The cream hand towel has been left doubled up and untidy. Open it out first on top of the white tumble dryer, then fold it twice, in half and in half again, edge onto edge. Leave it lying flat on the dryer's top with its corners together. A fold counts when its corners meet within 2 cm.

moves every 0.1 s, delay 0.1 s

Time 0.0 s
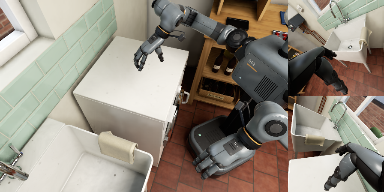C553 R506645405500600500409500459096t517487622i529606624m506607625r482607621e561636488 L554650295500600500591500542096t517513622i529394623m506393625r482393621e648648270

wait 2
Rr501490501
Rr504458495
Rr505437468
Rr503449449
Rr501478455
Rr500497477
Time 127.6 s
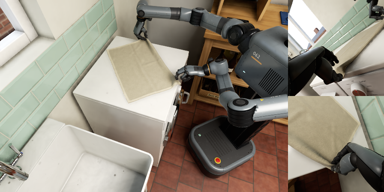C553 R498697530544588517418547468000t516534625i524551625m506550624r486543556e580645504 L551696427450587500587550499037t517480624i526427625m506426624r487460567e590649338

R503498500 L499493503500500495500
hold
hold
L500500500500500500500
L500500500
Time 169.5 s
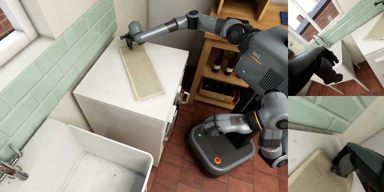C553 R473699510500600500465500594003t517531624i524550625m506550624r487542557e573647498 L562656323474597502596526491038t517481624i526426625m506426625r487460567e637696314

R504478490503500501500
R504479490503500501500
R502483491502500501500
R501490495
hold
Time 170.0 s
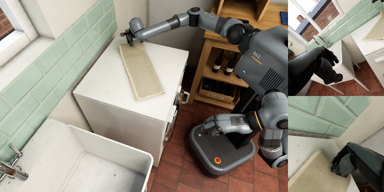C553 R474688505498600504465495594003t517531624i524550625m506550624r486542556e573643499 L562656323474597502596526491038t517481624i526426625m506426625r487460567e637696314

hold
hold
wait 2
R500499499501500500500
R502495496
R504489491502501501500
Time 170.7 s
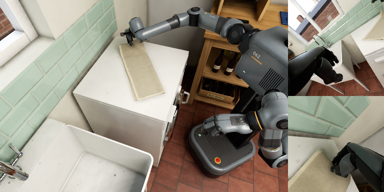C553 R474688505498600505465495594003t517531624i524550625m506550624r486542556e573643499 L562656323474597502596526491038t517481624i526426625m506426625r487460567e637696314

R506481484503501501500
R507475478504501501500
R508471475505501502500
R509470474505500502500
R509470472504500501500
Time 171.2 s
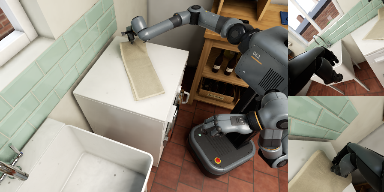C553 R478674493495599513467486593002t517531624i524551625m506550625r486542556e573639499 L562656323474597502596526491038t517481624i526426625m506426625r487460567e637696314

R510472470504501501500
R510475468505501502500e490498492
R510478467505500501500e489496491
R509480466505500501500e490481492
R509482468505500501500e492463492
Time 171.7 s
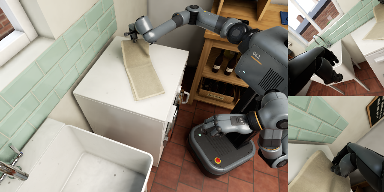C553 R483661476492597522468477592002t517532623i524551625m506550625r486542556e567635495 L562656323474597502596526491038t517481624i526426625m506426625r487460567e636696313

R509484473504501501500e494458492
R508486476503501501500e495461490
R508488478503500501500m500485491e496465489
R506489482503500501500e497470489
R505490485e498475490
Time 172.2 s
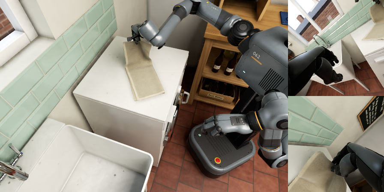C553 R487654463491595528470470591002t517532623i524551625m506551625r486542556e565615490 L562656323474597502596526491038t517481624i526426625m506426625r487460567e637696314

R503494490501500500500e498486493
R501497496
hold
hold
hold
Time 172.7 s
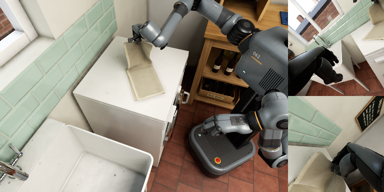C553 R488652461491595529470469590002t517532623i524551625m506551625r486542556e564611488 L562656323474597502596526491038t517481624i526426625m506426625r487460567e637696314

hold
hold
hold
hold
hold
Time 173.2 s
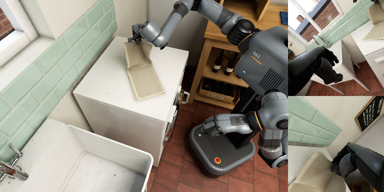C553 R488652461491595529470469590002t517532623i524551625m506551625r486542556e564611488 L562656323474597502596526491038t517481624i526426625m506426625r487460567e637696314

hold
hold
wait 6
R502502493501500501500e498496496
R504504485503500501500e495488489
R507507475504501501500e491482481
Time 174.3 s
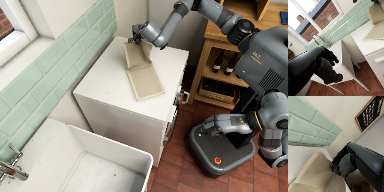C553 R489653459490595530470468590002t517532623i524551625m506551625r486542556e563609486 L562656323474597502596526491038t517481624i526426625m506426625r487460567e637696314

R509509468505501502500e488480474
R510511464506501502500i498482492e486479467
R511513463506501502500e485480461
R510515465506501502500e486485460
R510518467506500502500t504531487e486492460
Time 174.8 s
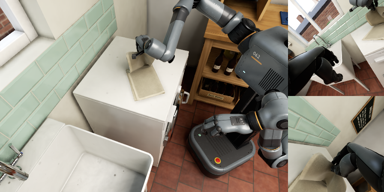C553 R493659441488591540473458587002t517532623i524551625m506551625r486542556e556599468 L562656323474597502596526491038t517481624i526426625m506426625r487460567e637696314

R509521469506500502500e487497461
R508523472506501502500i498481491e488501461
R507525474506501501500m500484491e489507463
R507526476505500501500e490510465
R506525480505500501500e492511469
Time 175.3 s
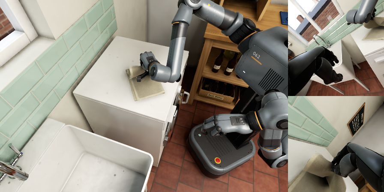C553 R498672425485585550476448582002t517533623i524551625m506551625r486542556e549601447 L562656323474597502596526491038t517481624i526426625m506426625r487460567e637696314

R505524485504500502500e494512473
R504523488504500502500e495514477
R503523489504499501500e496514478
R503520491503499501500
R502515493503500501500
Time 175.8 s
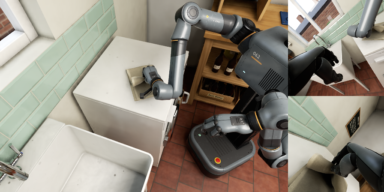C553 R500683418483581557477441577002t517533623i524551625m506551626r486542556e547607435 L562656323474597502596526491038t517481624i526426625m506426625r487460567e637696314

R501508496
R501503499
hold
hold
hold
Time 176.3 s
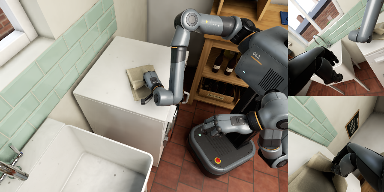C553 R500688417483579559477438575002t517533623i524552625m506551626r486542556e546610432 L562656323474597502596526491038t517481624i526426625m506426625r487460567e637696314

hold
R500504498501500501500e500503492
R501509496503500501500e500507485
R501512494504501501500e501509482
R501513494505501501500e501512480
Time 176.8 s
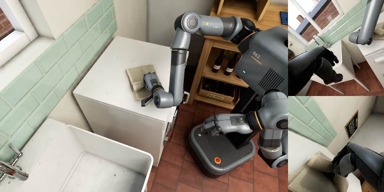C553 R500690416482577561478436574002t517533623i524552625m506551626r486542556e546611429 L562656323474597502596526491038t517481624i526426625m506426625r487460567e637696314

R501512495505500501500e501512483
R501510496504500502500e502509485
R501509497503501502500e502509486
R501509497503501501500e502509489
Re501506493
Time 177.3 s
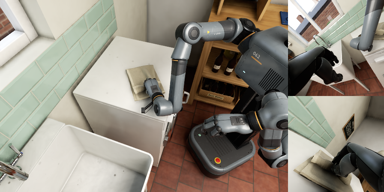C553 R501697413481571568481430569002t517533623i524552625m506551626r486542556e547618419 L562656323474597502596526491038t517481624i526426625m506426625r487460567e637696314

R500501499
R500500500
hold
hold
hold
R496501499
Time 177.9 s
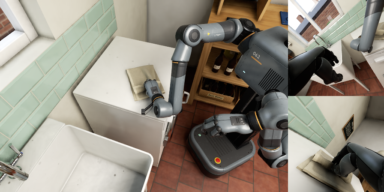C553 R501697413481571568481429568002t517533623i524552625m506551626r486542556e547619418 L562656323474597502596526491038t517481624i526426625m506426625r487460567e637696314

R493501498500502500500
R492502497
R492502498500502500500
R495501499
hold
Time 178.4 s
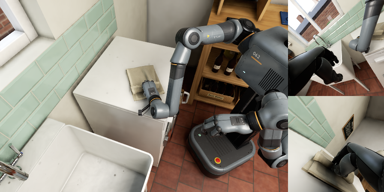C553 R497698412483571568483430569002t517533623i524552625m506551626r486542556e547622417 L562656323474597502596526491038t517481624i526426625m506426625r487460567e637696314

hold
Rt503530488
Rt502523492i499488495m500490493r500499503
Rt501508498i500503500m500503497r500499505
Rt500498500i501509499m500512499r500497507
Rt500496500i501512500m500511499r500498507
Rt500495501i501511499m500509500r500500506
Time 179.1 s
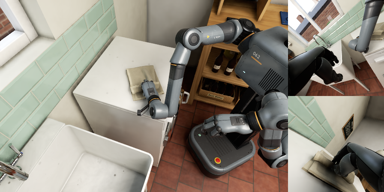C553 R497698412483571568483430569006t517534623i524557626m506557625r487541561e547622416 L562656323474597502596526491038t517481624i526426625m506426625r487460567e637696314

Ri501505499m500503500
Rt500499500i500500499
Ri500498500m500499500
R500499500497500499500
R500499499494500498500i500499500
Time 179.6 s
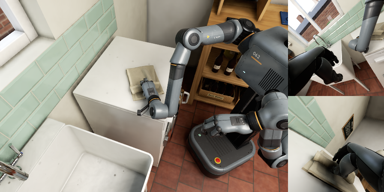C553 R497698412483571569483429569018t517530624i525565624m506564624r487541567e547622416 L562656323474597502596526491038t517481624i526426625m506426625r487460567e637696314

R500499499490500498500
R501498499487500497500
R501498500486501496500e499482517
R501498499486501496500
R501499499489500497500
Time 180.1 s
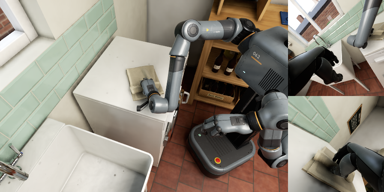C553 R497698411488585551480447583017t517530623i525564624m506564624r487541567e546614425 L562656323474597502596526491038t517481624i526426625m506426625r487460567e637696314

R501499499492500498500
hold
hold
R500500500
hold
hold
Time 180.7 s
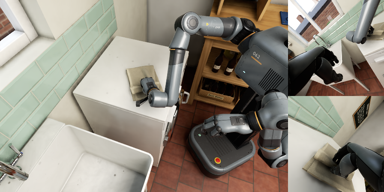C553 R498697410490590543479456587017t517530623i525564624m506564624r487541567e546612428 L562656323474597502596526491038t517481624i526426625m506426625r487460567e637696314

hold
R500500501
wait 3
R500500500497500499500t500494500i501506500m500506500
R500500499494500499500
R501499499491500498500t500495500
R502498498488500497500
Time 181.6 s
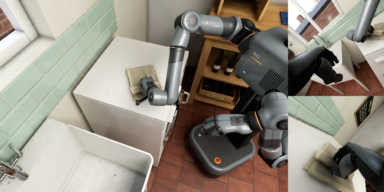C553 R498698410491592537478462590027t517525623i526569624m506569624r487541567e546611430 L562656323474597502596526491038t517481624i526426625m506426625r487460567e637696314

R502498497488500497500
R501498496490500497500
R502499493492500498500
R502499492493500498500
R503499490493500498500
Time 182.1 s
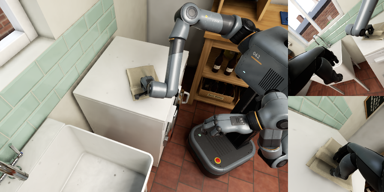C553 R499697407495598519477480595029t517524623i526570624m506570625r487541567e546607438 L562656323474597502596526491038t517481624i526426625m506426625r487460567e637696314

R503499490493500498500
R503499490494500499500e501496500
R503500489496500499500
R504500486498500499500
R504500484
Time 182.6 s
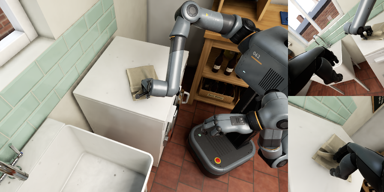C553 R501697399498600509476491597029t517524623i526570624m506570625r487541567e547606438 L562656323474597502596526491038t517481624i526426625m506426625r487460567e637696314

R504500483
R504499483
R505497484
R506495486502500501500
R508490486506500502500
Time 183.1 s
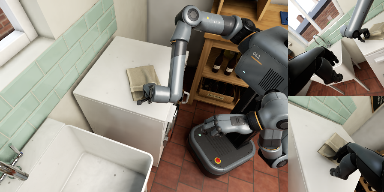C553 R503696391498599510477490597029t517524623i526570624m506570625r487541567e547608431 L562656323474597502596526491038t517481624i526426625m506426625r487460567e637696314

R509486487510500502500e506496476
R511482488512500503500e509492470
R512481489513500504500e512489469
R509484492511500503500e512490473
R506489495507500502500e509494481
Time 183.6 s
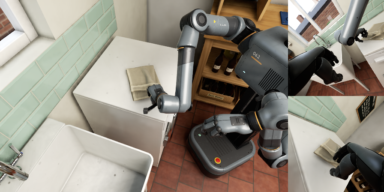C553 R508687385493596528477471593029t517524623i526570624m506570625r487541567e551605419 L562656323474597502596526491038t517481624i526426625m506426625r487460567e637696314

R503494497504500501500
hold
hold
hold
R502500508498500499500t500497500i500503500m500503500
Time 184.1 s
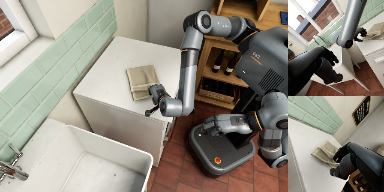C553 R509685384492594533478466591029t517524623i526570624m506570625r487541567e553603414 L562656323474597502596526491038t517481624i526426625m506426625r487460567e637696314

R504499517497500499500t500491500i501508500m500508500
R505497524496500499500t500486500i501513500m500513500
R506497527495500499500i501511500
R507497528495500499500m500506500
R508497528495500498500
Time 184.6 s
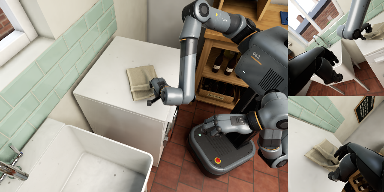C553 R512684396493596526477473594056t517510623i527583624m506583625r487541567e552596428 L562656323474597502596526491038t517481624i526426625m506426625r487460567e637696314

R507497528495501498500
R507498528495501499500
R506502526495500498500e505491529
R505506523495500498500
R504512515495500499500
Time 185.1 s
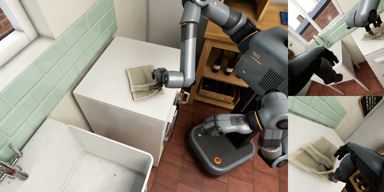C553 R516685410496599516477484596058t517510623i527584624m506584625r487541567e554591445 L562656323474597502596526491038t517481624i526426625m506426625r487460567e637696314

R502517509496500499500
R501519505
R500517502
R500514500
R501512500
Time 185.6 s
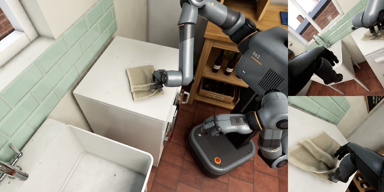C553 R517694413497599512477487596058t517510623i527584624m506584625r487541567e552595447 L562656323474597502596526491038t517481624i526426625m506426625r487460567e637696314

R501507500499500500500
R500503500
R500500500
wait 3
Rt500506500i499495500m500495500
hold
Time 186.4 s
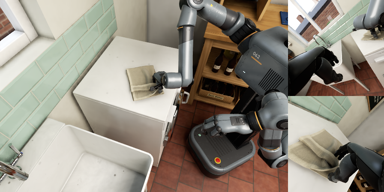C553 R517696413497599512477488596058t517510623i527584624m506584625r487541567e552596447 L562656323474597502596526491038t517481624i526426625m506426625r487460567e637696314

Rt500506500i500495500m500495500
Rt500504500i500495500m500495500
Rt500504500i500495500m500495500
Ri500495500m500495500
Rt500503500i500495500m500495500
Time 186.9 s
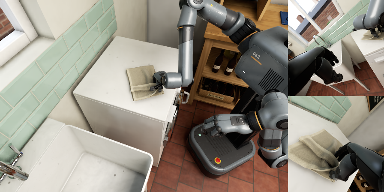C553 R517696413497599512477488596041t517518623i526575625m506575625r487541567e552596447 L562656323474597502596526491038t517481624i526426625m506426625r487460567e637696314

Rt500503500i500495500m500495500
Rt500504500i500496500m500495500
Rt500504500i500496500m500495500
Rt500504500i500496500m500495500
Rt500504500i500496500m500495500
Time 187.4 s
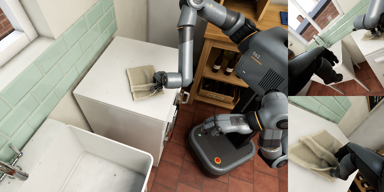C553 R517696413497599512477488596030t517522623i526569625m506568625r487541567e552596447 L562656323474597502596526491038t517481624i526426625m506426625r487460567e637696314

Rt500504500i500495500m500495500
Rt500504500i500495500m500495500
Rt500504500i500495500m500495500
Rt500504500i500495500m500495500
Rt500504500i500495500m500495500
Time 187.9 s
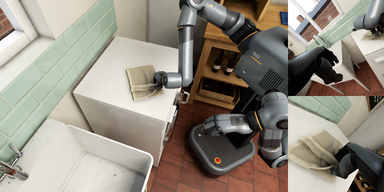C553 R517696413497599512477488596017t517528624i525562625m506560625r487541567e552596447 L562656323474597502596526491038t517481624i526426625m506426625r487460567e637696314

Rt500505500i500495500m500494500
Rt500505500i500495500m500494500
Rt500505500i500495500m500494500
Rt500505500i499494500m500494500
Rt500506499i499494499m500495499
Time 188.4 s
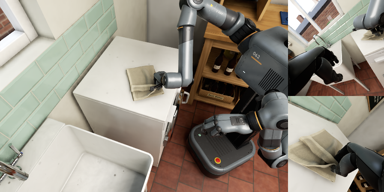C553 R517696413497599512477488596004t517533624i524555625m506552626r487541567e552596447 L562656323474597502596526491038t517481624i526426625m506426625r487460567e637696314

Rt500506499i499493498
Rt501515496i499492497m500492496r500500499
Rt503526491i499487495m500487493r500500497
Rt504534485i499483492m500483489
Rr500500497
Ri499483492r500500497
Rm500483490r500500497
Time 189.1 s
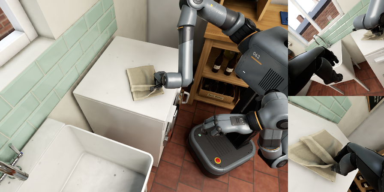C553 R517696413497599512477488596000t517534624i524552625m506550626r487541564e552596447 L562656323474597502596526491038t517481624i526426625m506426625r487460567e637696314

Rr500500497
Rr500500497
R500500499501500500500
R501500498503500501500r500501497
R502500497506500502500
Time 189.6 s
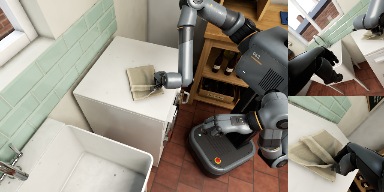C553 R517696413497599512477488596000t517535624i524552625m506550626r487541559e552596446 L562656323474597502596526491038t517481624i526426625m506426625r487460567e637696314

R503500495510500502500
R504501494512500503500r500501499e502496460
R505502494514500504500e512488441
R505500494516500504500e517491436
R506500494516499504500e519500440
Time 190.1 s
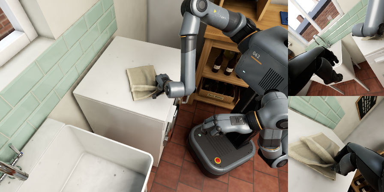C553 R519697411492594534478466591000t517535624i524552625m506550626r486543556e555594421 L562656323474597502596526491038t517481624i526426625m506426625r487460567e637696314

R506501495514499504500e517506451
R505502496513499504500e513511462
R504502497511499503500e510511472
R503502498507499502500e507509482
R502501499504500501500
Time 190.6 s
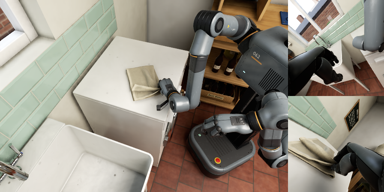C553 R521697409486583554479444581000t517536624i524553625m506550626r486543556e561597404 L562656323474597502596526491038t517481624i526426625m506426625r487460567e637696314

hold
hold
R500500500
hold
hold
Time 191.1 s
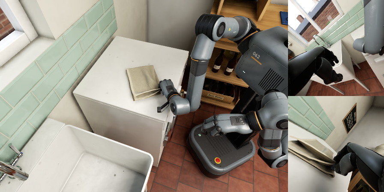C553 R521697409485581557480442579000t517536624i524553625m506550626r486543556e562599402 L562656323474597502596526491038t517481624i526426625m506426625r487460567e636696314

hold
hold
hold
hold
R500496499502500500500
R499492499504500501500
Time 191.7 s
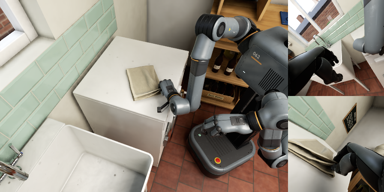C553 R521697409486580558480441578000t517536624i524553625m506550626r486543556e562599401 L562656323474597502596526491038t517481624i526426625m506426625r487460567e637696314

R498491498505500502500
R498491498505500501500
R497491499503500501500
R496490500502500501500
R497490500503500501500
